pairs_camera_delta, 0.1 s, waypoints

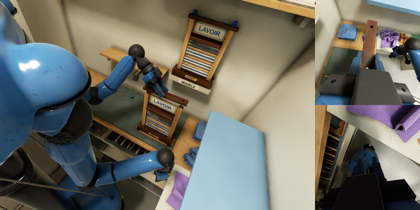R -1 374 762, -16 70 70, 21 72 -67, 26. L 30 -64 728, 56 77 31, -45 59 -67, 33. Base. Camera 1696, 15 -70 -70

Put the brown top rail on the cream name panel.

R: position x=+0 y=-1 z=-1 rotation rx=+0.1 ry=-0.2 rz=-0.3 | L: position x=-1 y=+6 z=+7 rotation rx=+0.1 ry=+0.1 rz=-0.1 grip=-32 | base forward=+0 left=+0 turn_left=+0.0
